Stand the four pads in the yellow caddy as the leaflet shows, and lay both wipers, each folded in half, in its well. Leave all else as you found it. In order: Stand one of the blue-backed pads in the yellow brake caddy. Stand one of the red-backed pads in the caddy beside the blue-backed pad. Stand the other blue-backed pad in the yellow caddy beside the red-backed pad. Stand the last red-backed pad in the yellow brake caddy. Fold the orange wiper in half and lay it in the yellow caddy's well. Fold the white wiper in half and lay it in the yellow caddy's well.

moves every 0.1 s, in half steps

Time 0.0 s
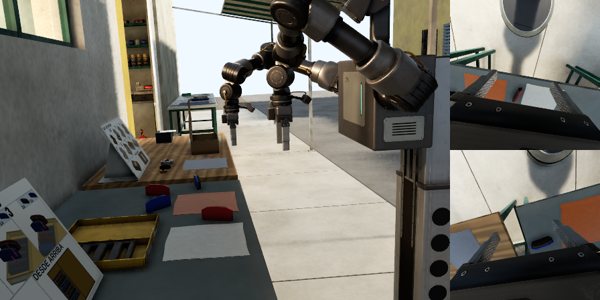C512 R505579669500600500502500400110e552489703 L544564560500600500502500400110e547464505

hold
R500496500 L500496500
R500484500e500484500 L500484500e500484500
R501468499e500468500 L500468500e500468500
R501452499e500454500 L501452499e501454499
R501444499e501450499 L503444500e506450497
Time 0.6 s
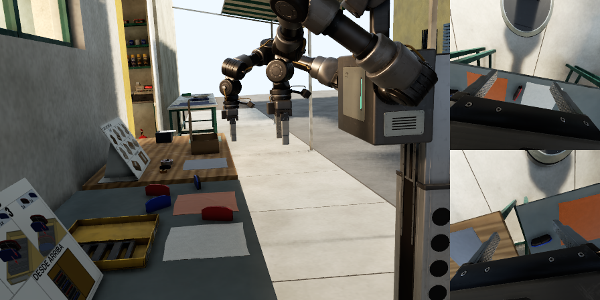C512 R505573669500600500502500400110e552483703 L544558560500600500502500400110e548458505

R500446500e501452499 L501448499e504452499
R500454500e500456500 L500456500e500456500
R500458500e500458500 L500458500e499458501
R500460500e500458500 L499458501e499458501
R500458500e500458500 L500458500e500458500
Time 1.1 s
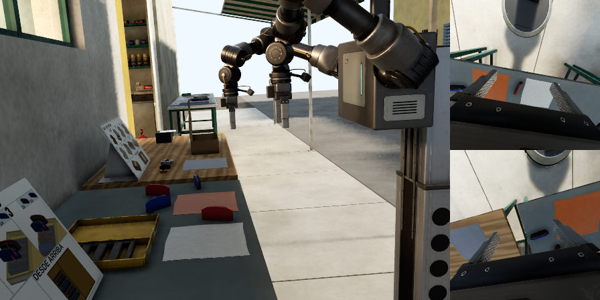C512 R505560669500600500502500400110e553471703 L544545560500600500502500400110e548446505

R500458500e500458500 L501460499e499458501
R500456500e500456500 L501458499e500456500
R500462500e499460501 L500462500e496460501
R500474500e497468500 L500472500e494468503
hold
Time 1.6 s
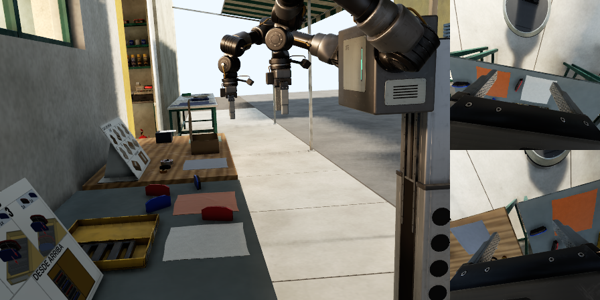C512 R505551669500600500502500400110e552461703 L544536560500600500502500400110e547436505

hold
hold
hold
hold
R516504482500494500460 L499506499500490500460
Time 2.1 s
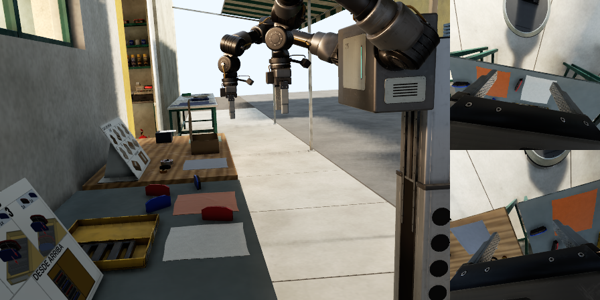C512 R506551669500600500502500400110e552461703 L544536560500600500503500400110e547436505

R532512461500486500460 L496514496500480500460
R547520442500478500460 L490522493500470500460
R557526430500472500460 L490526490500464500460
R566528421500468500460 L489528488500460500463
R567528423500470500462e475502471 L490528490500460500500
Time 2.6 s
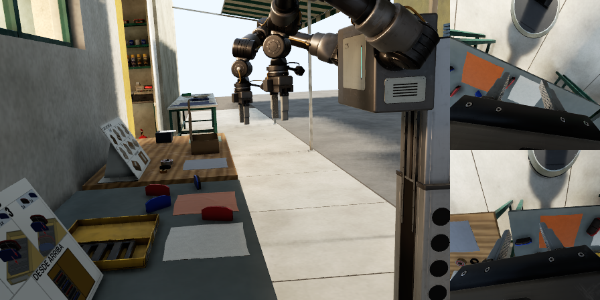C512 R519557652500600500525500403053e549462700 L542542558500600500532500405056e544440505

R565526423499470501500e473500462 L489526491500460500500
R562526428500472500500 L489528491501460501500
R551522441499476499500 L490528490499460501500
R537514457499482499500 L490528490499460501500
R519506477 L490528493500460500500
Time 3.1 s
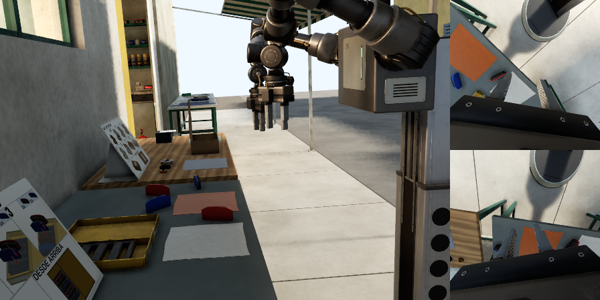C512 R532562637500600500544500410036e542463691 L539549556500600500563500423055e540446504

L490528493501460501500e489520494
L490528493500462500500e490518498
L490528493500462500500
L490528490500460500500
L489528488500460500500
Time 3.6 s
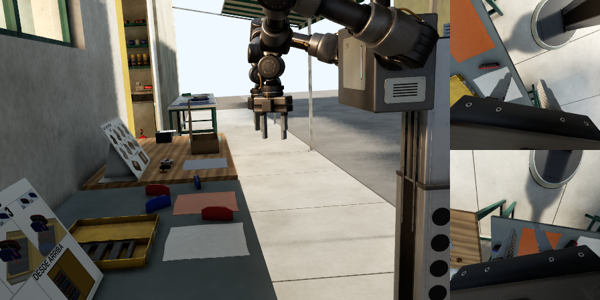C512 R532562637500600500544500410036e542463690 L536557554500600500586500450055e538452503

L489528491500460500500
L490526493501462501500
L492520494501470501500
L495514494500478500500
L497508497499488501500
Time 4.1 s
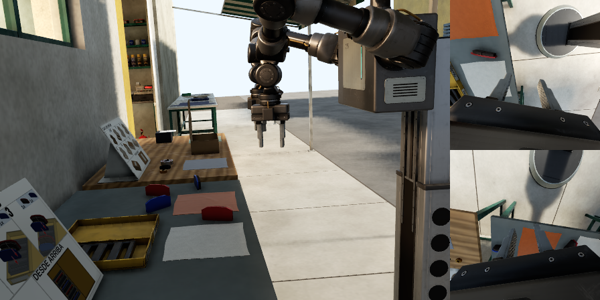C512 R532562637500600500544500410036e542463690 L534562552500600500597500475055e535458501

hold
L500500500500500500500
hold
L501500499
B504500500
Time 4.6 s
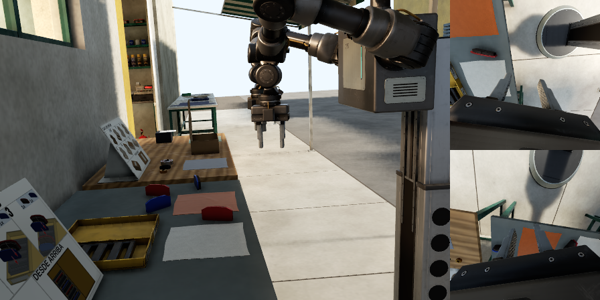C512 R532562637500600500544500410036e542463690 L534562552500600500597500475055e535459501

B515500500
B529500500
B542500500
B552500500
B557500500
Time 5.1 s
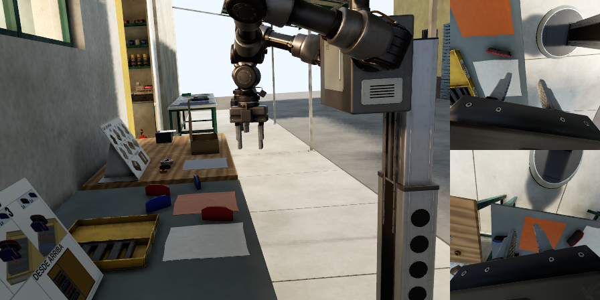C512 R512562637500600500544500410036e525463690 L514562552500600500597500475055e518459500

B554500500
B548500500
B537500500
B523500500
B509500497
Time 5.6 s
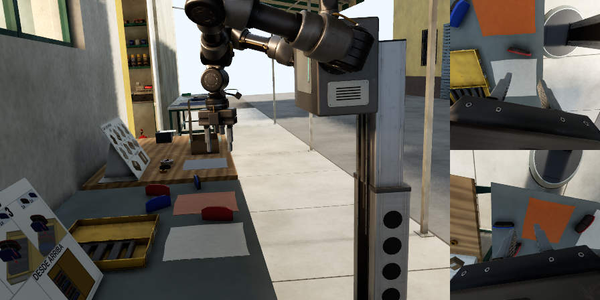C512 R492563636500600500544500410036e503463689 L493563551500600500597500475055e496459500

B508500487
B515500471
R500502503 L498500504 B523499454
R490508507 L488504508 B529498441
B534498435
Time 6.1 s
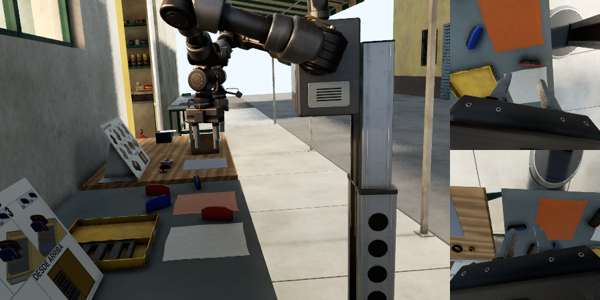C512 R492562652500600500530500405036e508464701 L481562568500600500592500461055e477459514

B536498434
B533498437
B528498445
B522499458
B513499476
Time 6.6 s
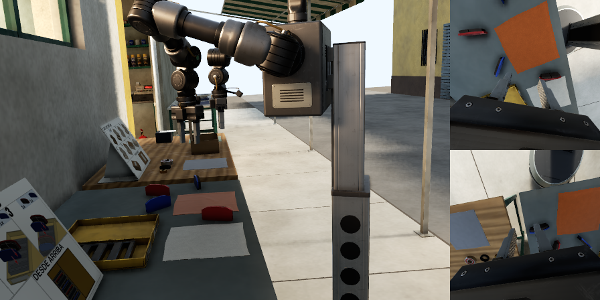C512 R493562674500600500511500401036e520464719 L466562593500600500583500444055e450459543

R499498496 L500500494
hold
hold
hold
hold
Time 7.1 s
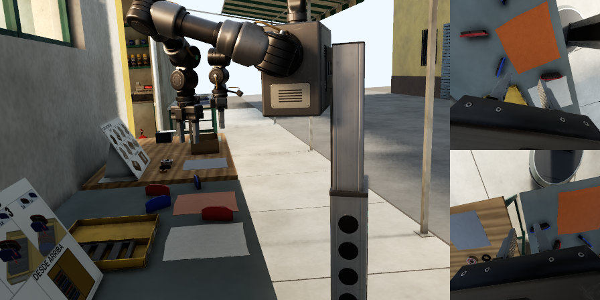C512 R494562673500600500510500401036e521464720 L466562593500600500582500443055e449459545

hold
hold
hold
R502498496
hold
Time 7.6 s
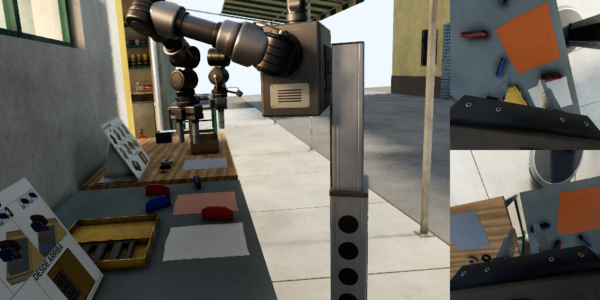C512 R494562673500600500510500401036e521464720 L466562593500600500582500443055e449459545

hold
L499510517503494500500
L499522537507486502500
L500536561511480500500
L499546578514474500500
